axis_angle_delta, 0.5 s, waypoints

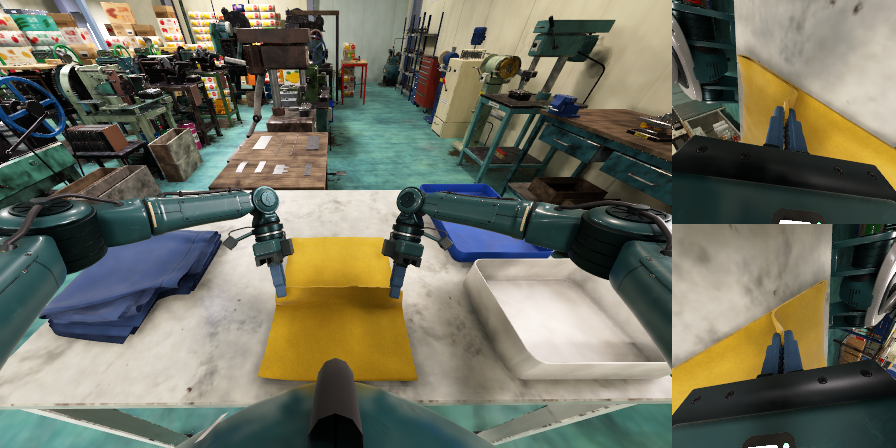R 408 -134 53, -61 21 -76, -78 0 62, 4. L 411 124 54, -61 -21 -77, 78 0 -62, 4. Base. Head 0 40. Camera 114 0 501, 77 0 -64, 0 -100 0

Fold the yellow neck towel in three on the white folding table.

right position: 1.5 0.0 -2.3; rotation: -0.01 1.00 0.00 6.2; gripper: 0.3
left position: 1.3 0.0 -2.4; rotation: -0.01 1.00 -0.01 6.4; gripper: 0.6
base: 0.0 0.0 0.0
head: 0.1 0.0
